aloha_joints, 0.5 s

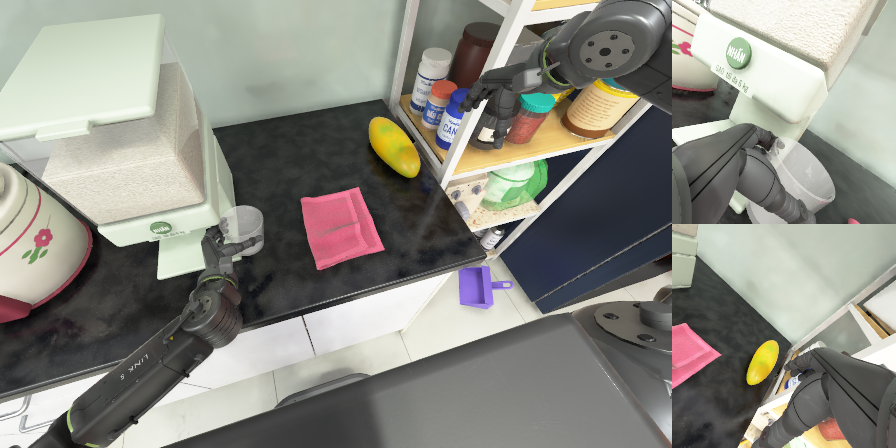R joints 42 92 -26 125 79 -71 36, 437 -366 282, 0 0 -100, 100 0 0, 81, tips 13 -10 103, 18 89 104, 3 90 105, -11 90 102, -24 88 86. L joints 13 38 -56 122 -37 -61 152, 482 81 83, 68 -65 -34, -69 -73 0, 78, tips 13 6 105, 17 -85 105, 3 -84 106, -10 -80 102, -23 -80 90. Torso joints 728. Camera 120 -21 576, 54 -16 -83, -28 -96 0
[0.224, 0.664, -0.984, 2.133, -0.652, -1.062, 2.660, 0.97, 0.013, 0.006, 0.105, 0.017, -0.085, 0.105, 0.003, -0.084, 0.106, -0.010, -0.080, 0.102, -0.023, -0.080, 0.090, 0.732, 1.611, -0.459, 2.186, 1.383, -1.243, 0.636, 1.00, 0.013, -0.010, 0.103, 0.018, 0.089, 0.104, 0.003, 0.090, 0.105, -0.011, 0.090, 0.102, -0.024, 0.088, 0.086, 0.728]

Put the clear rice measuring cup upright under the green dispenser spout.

[0.069, 0.788, -0.690, 2.071, -0.561, -0.802, 2.664, 0.78, 0.013, -0.003, 0.106, 0.017, -0.078, 0.106, 0.003, -0.083, 0.106, -0.010, -0.079, 0.102, -0.022, -0.080, 0.090, 0.731, 1.612, -0.461, 2.187, 1.381, -1.242, 0.637, 1.00, 0.013, -0.010, 0.103, 0.018, 0.089, 0.104, 0.003, 0.090, 0.105, -0.011, 0.090, 0.102, -0.024, 0.088, 0.086, 0.729]
